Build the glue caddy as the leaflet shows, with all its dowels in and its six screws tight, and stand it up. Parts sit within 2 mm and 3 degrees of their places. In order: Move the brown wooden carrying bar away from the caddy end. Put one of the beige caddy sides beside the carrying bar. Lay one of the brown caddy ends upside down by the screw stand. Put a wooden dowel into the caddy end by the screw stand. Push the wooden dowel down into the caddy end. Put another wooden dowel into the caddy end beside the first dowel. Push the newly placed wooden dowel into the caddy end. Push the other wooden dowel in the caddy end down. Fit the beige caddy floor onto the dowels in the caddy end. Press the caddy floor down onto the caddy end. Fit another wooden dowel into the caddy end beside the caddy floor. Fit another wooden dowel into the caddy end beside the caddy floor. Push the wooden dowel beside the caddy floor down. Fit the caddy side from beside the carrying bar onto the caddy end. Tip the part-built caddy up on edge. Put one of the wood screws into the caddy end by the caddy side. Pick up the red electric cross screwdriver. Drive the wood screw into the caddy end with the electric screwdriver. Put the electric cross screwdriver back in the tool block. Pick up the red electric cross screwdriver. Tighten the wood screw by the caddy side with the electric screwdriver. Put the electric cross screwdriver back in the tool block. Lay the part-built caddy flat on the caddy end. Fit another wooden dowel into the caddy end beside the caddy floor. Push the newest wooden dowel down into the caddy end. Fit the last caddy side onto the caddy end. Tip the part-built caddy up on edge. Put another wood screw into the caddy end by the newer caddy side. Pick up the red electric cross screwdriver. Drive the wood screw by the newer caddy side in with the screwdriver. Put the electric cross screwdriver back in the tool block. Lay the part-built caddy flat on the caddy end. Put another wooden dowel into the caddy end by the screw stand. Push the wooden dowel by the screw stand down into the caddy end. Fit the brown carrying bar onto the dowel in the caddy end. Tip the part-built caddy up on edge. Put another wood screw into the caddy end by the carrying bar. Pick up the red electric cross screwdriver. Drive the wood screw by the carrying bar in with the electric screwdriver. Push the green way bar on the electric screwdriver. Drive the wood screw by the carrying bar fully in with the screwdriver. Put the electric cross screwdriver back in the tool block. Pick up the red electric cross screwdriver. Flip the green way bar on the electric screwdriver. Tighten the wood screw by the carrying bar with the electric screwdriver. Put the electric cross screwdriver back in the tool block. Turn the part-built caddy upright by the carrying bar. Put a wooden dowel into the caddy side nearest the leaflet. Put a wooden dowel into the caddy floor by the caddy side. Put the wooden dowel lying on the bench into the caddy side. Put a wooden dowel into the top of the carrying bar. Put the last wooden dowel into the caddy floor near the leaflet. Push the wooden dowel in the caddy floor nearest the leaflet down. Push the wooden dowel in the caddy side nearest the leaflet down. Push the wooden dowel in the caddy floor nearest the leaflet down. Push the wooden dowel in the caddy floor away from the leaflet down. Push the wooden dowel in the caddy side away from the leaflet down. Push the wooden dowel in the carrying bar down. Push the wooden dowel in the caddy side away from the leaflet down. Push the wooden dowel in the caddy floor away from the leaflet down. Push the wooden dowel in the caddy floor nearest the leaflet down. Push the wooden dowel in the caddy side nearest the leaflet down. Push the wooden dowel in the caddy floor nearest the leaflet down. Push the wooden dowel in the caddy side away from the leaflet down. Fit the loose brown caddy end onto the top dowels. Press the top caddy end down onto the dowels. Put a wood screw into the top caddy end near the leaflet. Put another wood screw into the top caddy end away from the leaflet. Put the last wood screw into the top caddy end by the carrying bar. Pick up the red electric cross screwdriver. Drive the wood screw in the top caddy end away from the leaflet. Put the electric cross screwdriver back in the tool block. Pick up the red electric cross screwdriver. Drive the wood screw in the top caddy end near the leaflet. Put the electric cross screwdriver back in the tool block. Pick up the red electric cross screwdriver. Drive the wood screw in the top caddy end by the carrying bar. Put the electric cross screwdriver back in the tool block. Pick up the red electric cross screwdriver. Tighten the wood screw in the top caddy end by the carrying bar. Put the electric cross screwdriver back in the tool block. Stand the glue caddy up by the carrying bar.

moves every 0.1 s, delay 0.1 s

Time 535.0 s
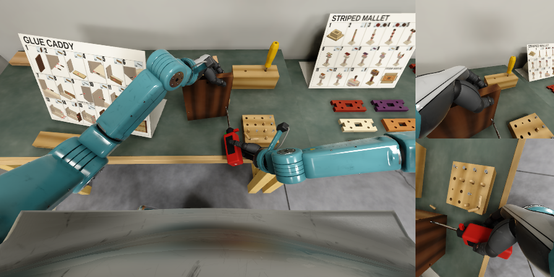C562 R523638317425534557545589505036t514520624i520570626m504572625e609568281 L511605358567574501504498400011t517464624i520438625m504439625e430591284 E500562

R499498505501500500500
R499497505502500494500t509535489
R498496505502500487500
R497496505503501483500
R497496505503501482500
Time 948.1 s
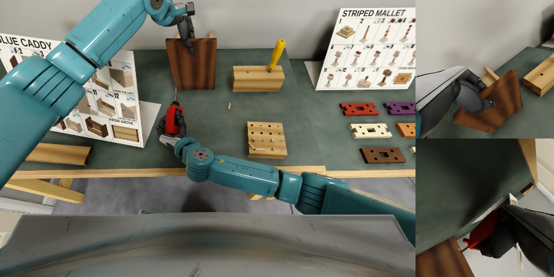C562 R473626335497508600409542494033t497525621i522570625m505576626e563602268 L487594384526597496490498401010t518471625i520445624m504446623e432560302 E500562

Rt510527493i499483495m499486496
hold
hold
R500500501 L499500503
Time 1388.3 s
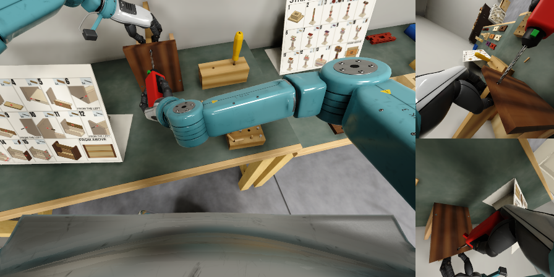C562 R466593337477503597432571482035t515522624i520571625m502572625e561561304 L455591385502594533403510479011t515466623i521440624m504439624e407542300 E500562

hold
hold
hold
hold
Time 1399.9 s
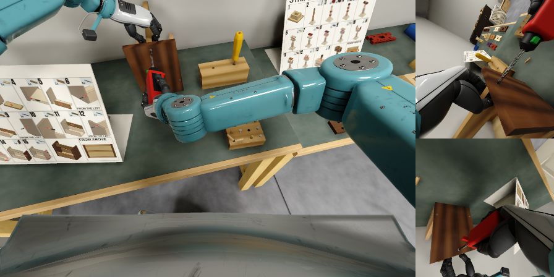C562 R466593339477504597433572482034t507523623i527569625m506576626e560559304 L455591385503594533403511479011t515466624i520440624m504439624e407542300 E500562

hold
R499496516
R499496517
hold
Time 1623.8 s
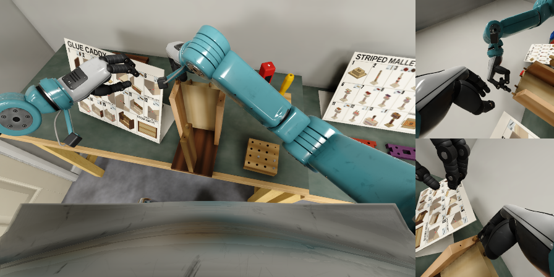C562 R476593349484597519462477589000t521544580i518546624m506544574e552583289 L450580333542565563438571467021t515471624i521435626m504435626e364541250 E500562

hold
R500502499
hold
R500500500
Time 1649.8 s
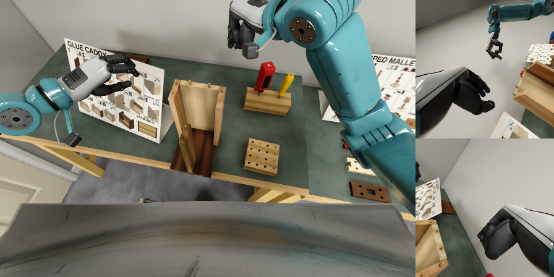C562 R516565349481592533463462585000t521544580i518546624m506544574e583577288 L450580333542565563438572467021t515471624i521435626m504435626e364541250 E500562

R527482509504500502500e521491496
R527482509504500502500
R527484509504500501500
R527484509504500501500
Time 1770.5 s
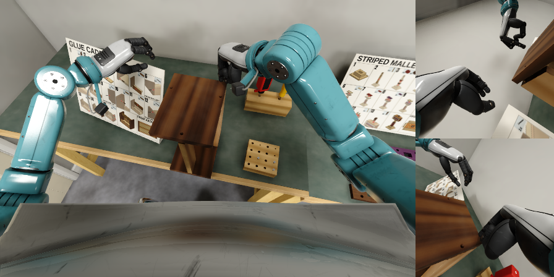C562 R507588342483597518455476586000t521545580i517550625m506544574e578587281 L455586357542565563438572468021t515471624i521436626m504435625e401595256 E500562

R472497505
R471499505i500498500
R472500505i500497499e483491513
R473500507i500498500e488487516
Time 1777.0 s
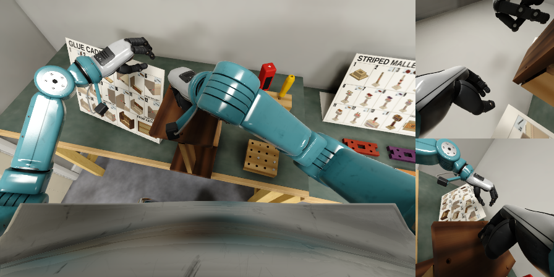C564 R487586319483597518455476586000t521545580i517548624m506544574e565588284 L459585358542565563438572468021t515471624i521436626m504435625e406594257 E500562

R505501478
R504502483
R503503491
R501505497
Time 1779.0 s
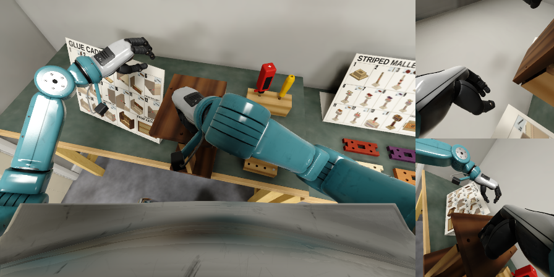C563 R489588309483597518455476586000t521545580i517548624m506544574e567591281 L459585358542565563438572468021t515471624i521436626m504435625e407594257 E500562

Re515477524
Re514474524
Re513472523
Re511470522
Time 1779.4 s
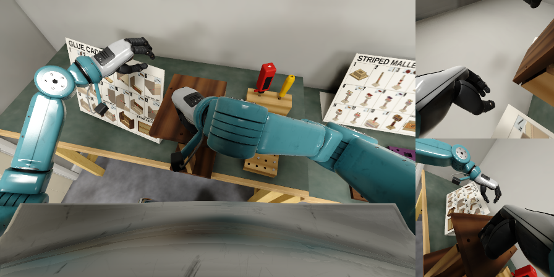C564 R489589309483597518455476586000t521545580i517548624m506544574e572583289 L459585358542565563438572468021t515471624i521436626m504435625e406594257 E500562

Re509473519
hold
hold
hold
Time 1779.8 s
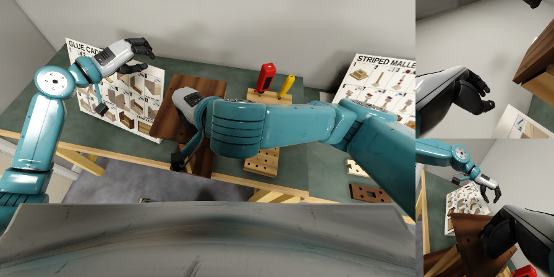C564 R489589309483597518455476586000t521545580i517548624m506544574e576573296 L459585358542565563438572468021t515471624i521436626m504435625e407594257 E500562

R500502500
R499504501
R499506501
R500506500
R500505500
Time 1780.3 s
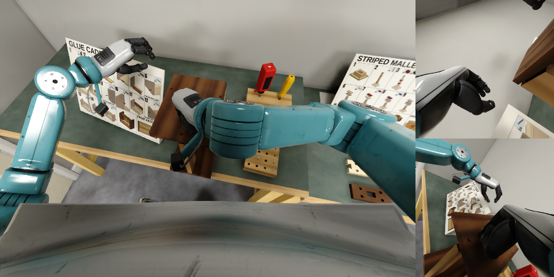C564 R489591309483597518455476586000t521545580i517548624m506544574e576574295 L459585358542565563438572468021t515471624i521436626m504435625e407594257 E500562

R500505500499500499500
R500507500
R500509500i500501500
R500512500
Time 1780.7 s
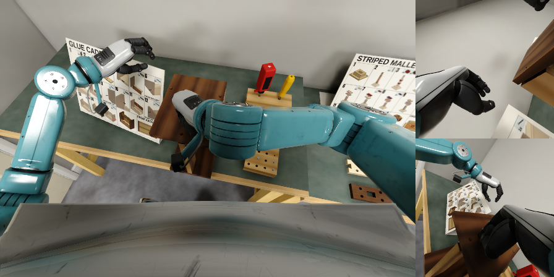C562 R484592308483597518455476586000t521545580i517547624m506544574e571576293 L454586357542565563438572468021t515471624i521436626m504435625e401595256 E500562

R500513500
R500513500499500499500
hold
R500512500
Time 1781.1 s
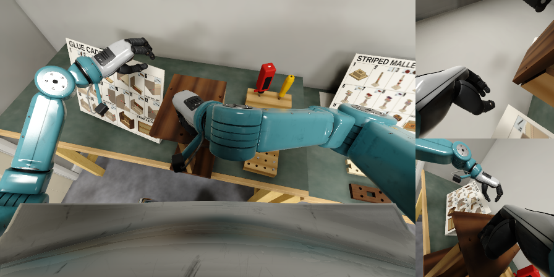C562 R484593309482597519456475586000t521544580i518546624m506544574e571576293 L454586357542565563438572468021t515471624i521436626m504435625e401595256 E500562

hold
hold
R500513500
R500514499
hold
Ri499504501
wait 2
R500511500i499504501
R500507501i499505501
R500504501e499497503
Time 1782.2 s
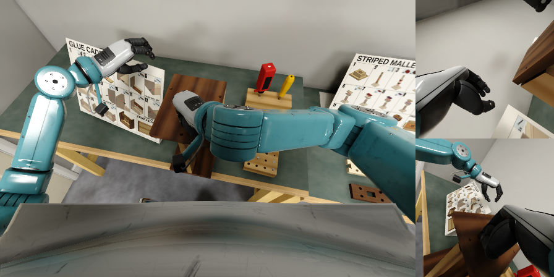C562 R484593309482597519455475586000t521544580i518546624m506544574e571576293 L454586357542565563438572468021t515471624i521436626m504435625e401595256 E500562

R500500500
R500497500
R500494501i499505501
R501490501i500503501
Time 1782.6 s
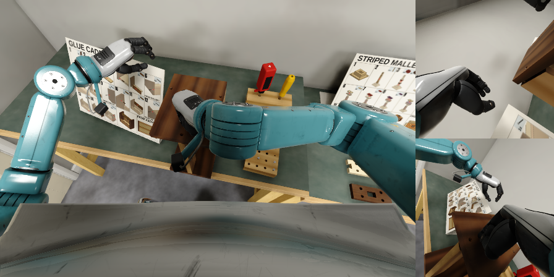C564 R489591310483597517455477586000t521544580i517547624m506544574e576573296 L459585358542565563438572468021t515471624i521436626m504435625e407594257 E500562

R502488503i500502501
R507491510
R513495517i499500500
R516499521i500499500
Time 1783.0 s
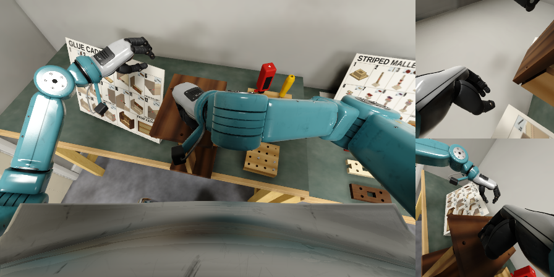C563 R491587313484597517455477586000t521544580i517549625m506544574e579571297 L459585358542565563438572468021t515471624i521436626m504435625e407594257 E500562

R517500522
R518500523
R518500523e523490497
R518499523
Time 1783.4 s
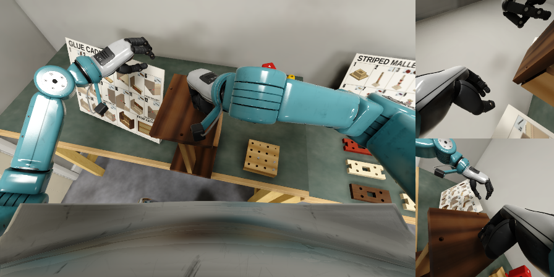C563 R498586322484597517454477586000t521545580i517548624m506544574e588568295 L459585358542565563438572468021t515471624i521436626m504435625e406594257 E500562

R517498523
R516499523
R516501523
R518501523
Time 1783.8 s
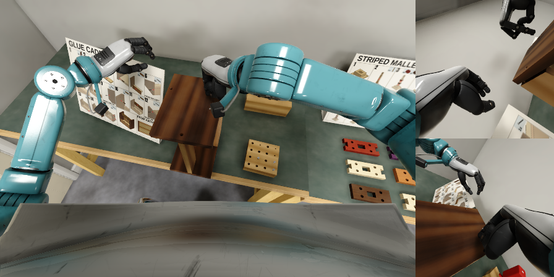C563 R505586331483597517454477586000t521545580i517548624m506544574e594566294 L459585358542565563438572468021t515471624i521436626m504435625e406594257 E500562

R519500522
R516501518
R512502514
R506503508
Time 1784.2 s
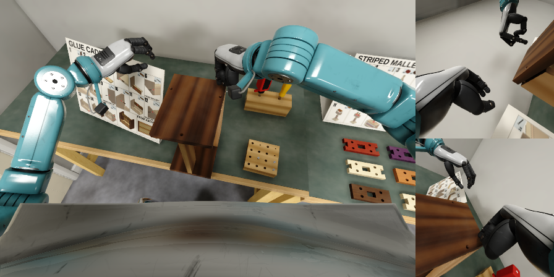C564 R513586341483597517454477586000t521545580i517548624m506544574e601563292 L459585358542565563438572468021t515471624i521436626m504435625e406594257 E500562

R502505503
R501504501
hold
R500501500
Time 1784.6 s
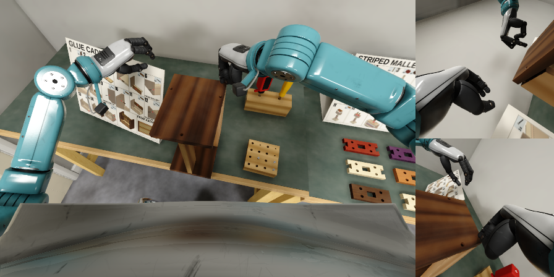C564 R514588342483597517454477586000t521545580i517548624m506544574e601564291 L459585358542565563438572468021t515471624i521436626m504435625e407594257 E500562

hold
hold
R500503500
R500507499
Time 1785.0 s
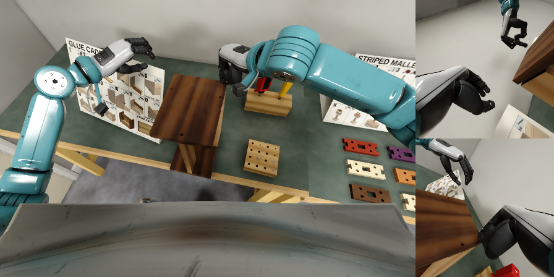C563 R514588342483597517455477586000t521545580i517548624m506544574e601564291 L459585358542565563438572468021t515471624i521436626m504435625e407594257 E500562

R500508499
R500506500
R500506500
R500506500
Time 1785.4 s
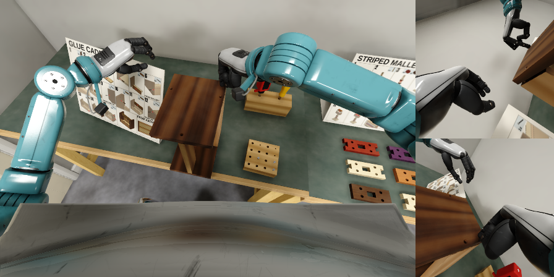C563 R514591342483597518455477586000t521545580i517547624m506544574e601565290 L459585358542565563438572468021t515471624i521436626m504435625e407594257 E500562

R499509500
R499511501
R499513500
R499515499
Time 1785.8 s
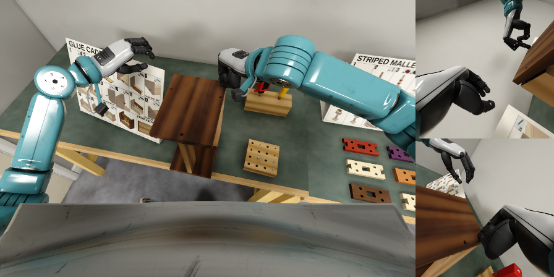C562 R509592341483597519455475586000t521545580i518545624m506544574e596567288 L454586357542565563438572468021t515471624i521436626m504435625e401595256 E500562

R499516499
R500516498i499503501
hold
Ri499504501
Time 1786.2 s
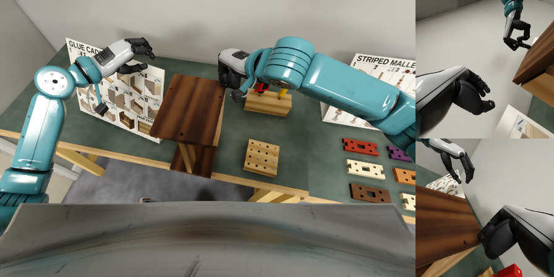C562 R509592342482596520455474586000t521545580i518545624m506544574e596567288 L454586357542565563438572468021t515471624i521436626m504435625e401595257 E500562

hold
Ri499503501
R499517499i499503501
R499518499
R500519499i499503501
R500521499
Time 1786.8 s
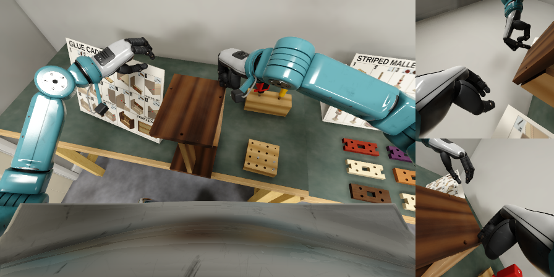C562 R509592342482596520456474586000t521545580i518545623m506544574e596567288 L454586357543565563438572468021t515471624i521436626m504435625e401595257 E500562

R501522499
Ri499504502
hold
Ri499505502
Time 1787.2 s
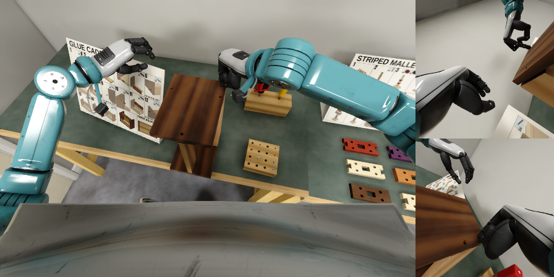C562 R509593342481596520455473586000t521545580i518544623m506544574e596568288 L454586357543565563438572468021t515471624i521436626m504435625e401595257 E500562

Ri499507502
hold
R500522499i499507502
R500523499i499506502
hold
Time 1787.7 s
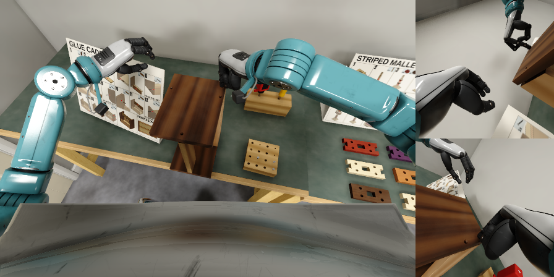C562 R512594344481596520455473585000t521544580i518545624m506544574e599569290 L457587359542565563438572468021t515471624i521436626m504435625e404596259 E500562

Ri499507502
Ri498509502
hold
Ri498507502
R499520500i498508502
R499517500
R499513500
R499510499e499498502
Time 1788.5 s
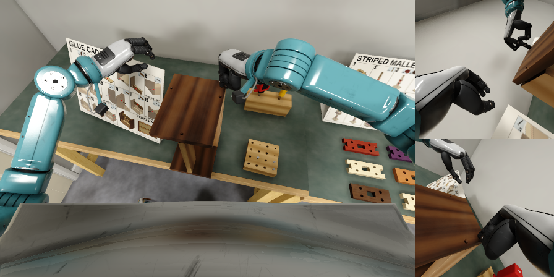C562 R512594344482596520455474586000t521544580i518546624m506544574e599569290 L457587360542565563438572468021t515471624i521436626m504435625e404596259 E500562

R498506499i498508502
R498503499i498508502
R498499500i498509502
R499495500i498509502
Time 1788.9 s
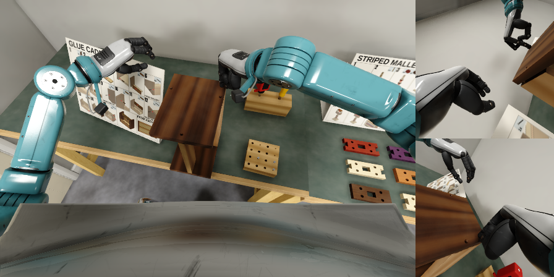C562 R509592340483597518455476586000t521544580i517548624m506544574e596566288 L454586357543565563438572468021t515471624i521436626m504435625e401595256 E500562

R499490501i499506502
R497488501i500499500
R488491503i501496499
R478496505
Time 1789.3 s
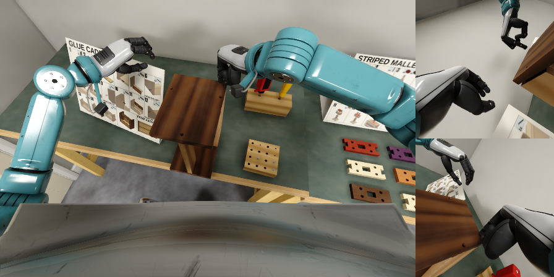C563 R512587342483597518455477586000t521545580i516552626m506544574e599563293 L459585358542565563438572468021t515471624i521436626m504435625e406594257 E500562

R473499505
R472500506
R472500506i500499500
R471500507
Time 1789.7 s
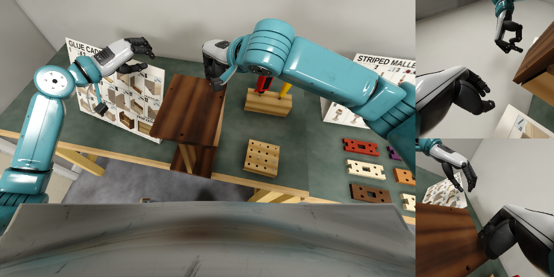C564 R501587345483597517455477586000t521545580i517548625m506544574e587564298 L459585358542565563438572468021t515471624i521436626m504435625e407594257 E500562

R472501507
R473502506
R474502506e476497507
R474502507
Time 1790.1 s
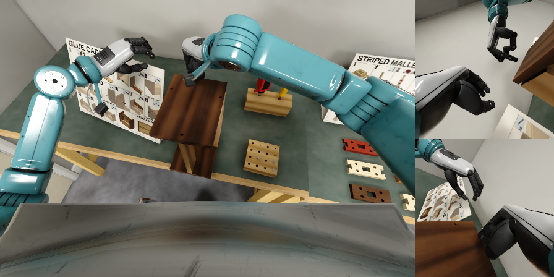C564 R489587347484597517454477586000t521545580i517548624m506544574e576564301 L459585358542565563438572467021t515471624i521436626m504435625e407594257 E500562

R478501506
R484502504
R491503502
R496504500
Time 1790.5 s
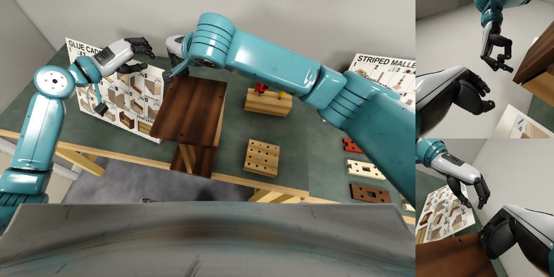C564 R481588350484597517455477586000t521545580i517548624m506544574e570563302 L459585358542565563438572467021t515471624i521436626m504435625e407594257 E500562

hold
hold
hold
R500503499
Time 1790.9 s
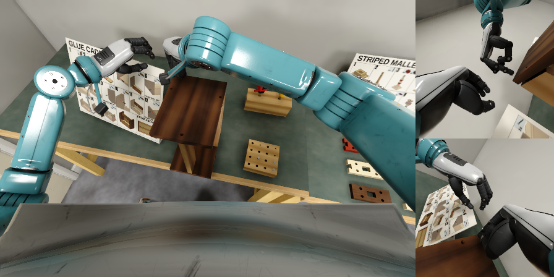C564 R480589350483597517455477586000t521545580i517548624m506544574e569564302 L459585358542565563438572468021t515471624i521436626m504435625e406594257 E500562

R500505499
R500506499
R500506499
R500507499
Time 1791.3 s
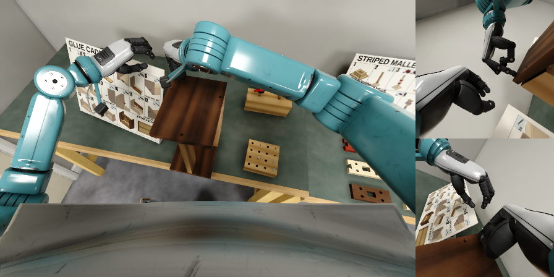C563 R480591349483597517455477586000t521545580i517548624m506544574e569565302 L459585358542565563438572468021t515471624i521436626m504435625e407594257 E500562

R500507499
R501509499
R501512499
R500514499
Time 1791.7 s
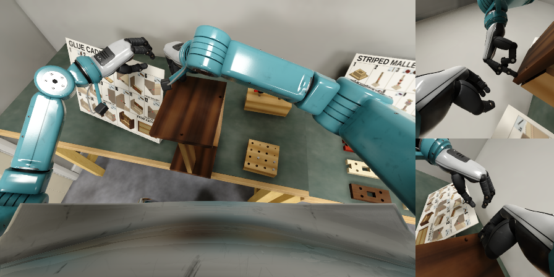C562 R475592348482597519455475586000t521545580i517548625m506544574e564567300 L454586357542565563438572468021t515471624i521436626m504435625e401595256 E500562

R500516499
R500518499
R500519500 L499501501
R500520500
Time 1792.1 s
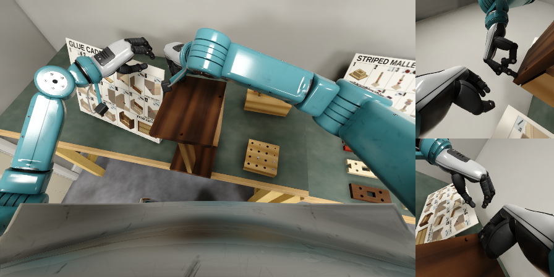C562 R478594350482596520456474586000t521545580i517548624m506544574e567569302 L457587359542565563438572468021t515471624i521436626m504435625e404596259 E500562

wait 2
R500520499
R500521499
R500523499i499501500
Ri499502500
R500524499i500501500
hold
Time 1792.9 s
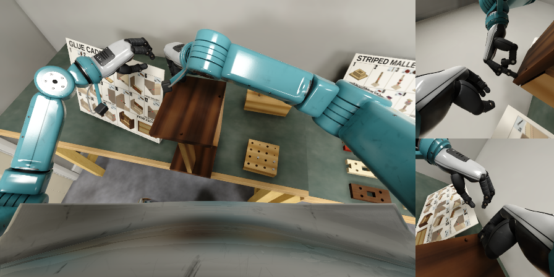C562 R477594351481596520456473586000t521545580i517547624m506544574e567569302 L457587359542565563438572468021t515471624i521436626m504435625e404596259 E500562

Ri499501501
hold
R501523499
R501520499i500501500
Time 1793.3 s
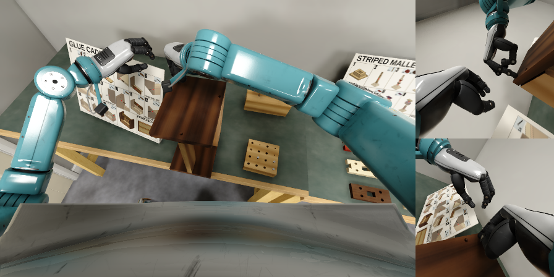C562 R477594351481596520456473586000t521545580i517547624m506544574e567569302 L457587359542565563438572468021t515471624i521436626m504435625e404596259 E500562

R501516499i499502500
R501513500
R500510500
R500507500
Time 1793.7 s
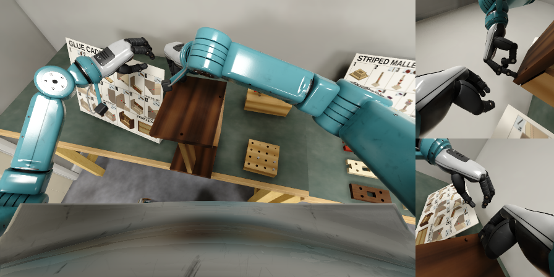C562 R475592348482597519455475586000t521545580i517548624m506544574e564568300 L454586357543565563438572468021t515471624i521436626m504435625e401595256 E500562

R500503501i500499500
R499500501i500499500e499494502
R499496500i500497499
R500492499i500496499
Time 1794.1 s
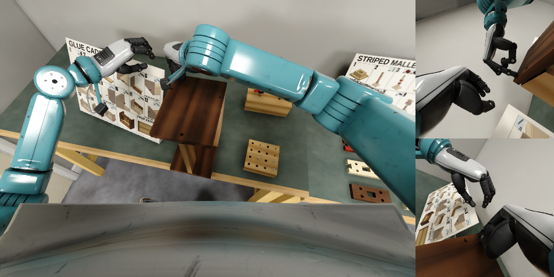C564 R480591349483597517455477586000t521545580i517548624m506544574e569565302 L459585358542565563438572468021t515471624i521436626m504435625e406594257 E500562

R501489496i500498500
R503492487i500501501
R505496478i500502501
R507499473
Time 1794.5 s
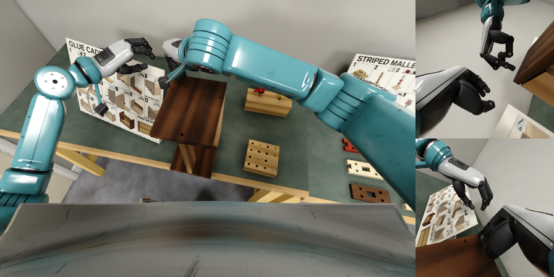C564 R481588344483597518455477586000t521545580i518547624m506544574e570565302 L459585358542565563438572468021t515471624i521436626m504435625e407594257 E500562

R508499472
R507500473
R506501473
R505501471e505503498
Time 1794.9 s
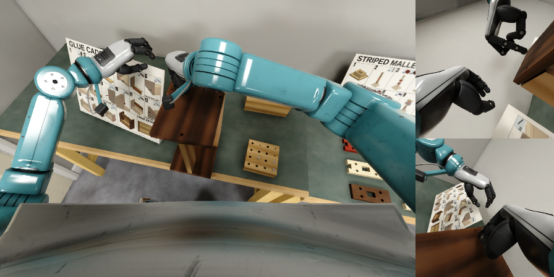C562 R479589332483597518455476586000t521545580i518547624m506544574e568568298 L454586357543565563438572468021t515471624i521436626m504435625e401595256 E500562

R506500471
R507500472
R507501473
R506501473
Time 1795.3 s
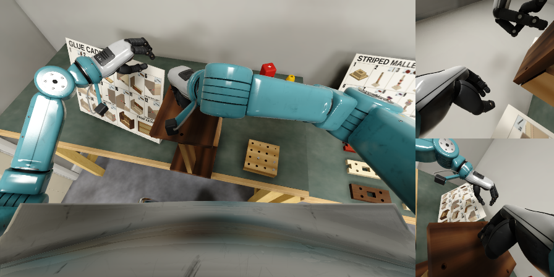C564 R487587320483597518455476586000t521545580i518547624m506544574e575570298 L459585358542565563438572468021t515471624i521436626m504435625e407594257 E500562

R505500474
R504500478
R503501483
R502502490
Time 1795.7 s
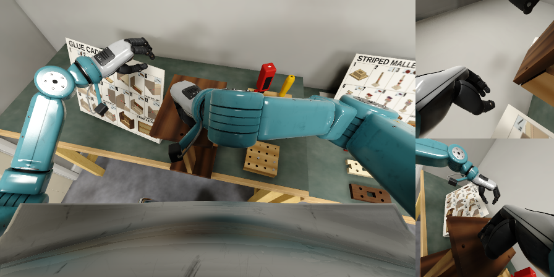C563 R489587311483597518455476586000t521545580i518547624m506544574e575572297 L459585358542565563438572468021t515471624i521436626m504435625e407594257 E500562

R501503496
hold
hold
hold
R501503501
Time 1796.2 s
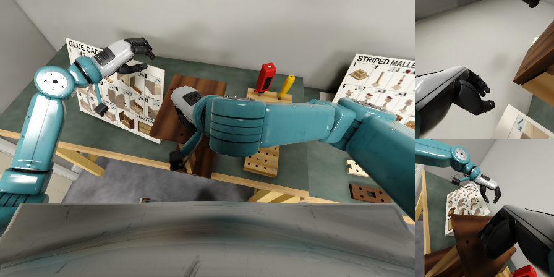C564 R489588309483597517455477586000t521545580i518547624m506544574e575573296 L459585358542565563438572468021t515471624i521436626m504435625e407594257 E500562

R501506502
R501507501
R500506501
R500505501
